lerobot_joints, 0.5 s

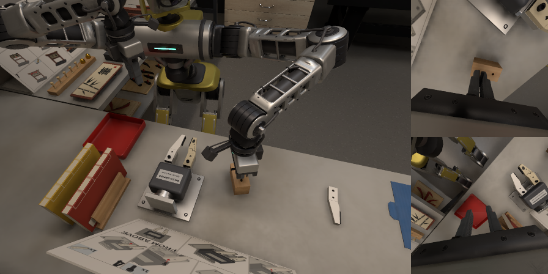R joints 118 24 -74 117 126 -101 141, 261 -47 241, 0 0 -100, 66 75 0, 30. L joints 120 54 -120 100 106 -83 147, 448 281 93, 0 0 -100, -96 -28 0, 4. Torso joints 254. Base. Camera 774 269 638, -62 -14 -77, -18 98 -4
{"right_j1.pos": 117.9, "right_j2.pos": 23.9, "right_j3.pos": -73.8, "right_j4.pos": 116.9, "right_j5.pos": 125.8, "right_j6.pos": -101.1, "right_j7.pos": 141.3, "right_grip.pos": 27, "left_j1.pos": 119.8, "left_j2.pos": 54.1, "left_j3.pos": -119.7, "left_j4.pos": 100.4, "left_j5.pos": 105.8, "left_j6.pos": -82.6, "left_j7.pos": 147.0, "left_grip.pos": 4, "t1.pos": 254.5, "forward.pos": 0.0, "left.pos": 0.0, "turn_left.pos": 0.0}

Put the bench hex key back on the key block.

{"right_j1.pos": 118.0, "right_j2.pos": 23.8, "right_j3.pos": -73.7, "right_j4.pos": 116.7, "right_j5.pos": 125.9, "right_j6.pos": -101.2, "right_j7.pos": 141.3, "right_grip.pos": 27, "left_j1.pos": 119.5, "left_j2.pos": 54.0, "left_j3.pos": -122.0, "left_j4.pos": 101.0, "left_j5.pos": 105.2, "left_j6.pos": -79.8, "left_j7.pos": 147.2, "left_grip.pos": 26, "t1.pos": 253.5, "forward.pos": -0.3, "left.pos": 0.0, "turn_left.pos": 0.0}
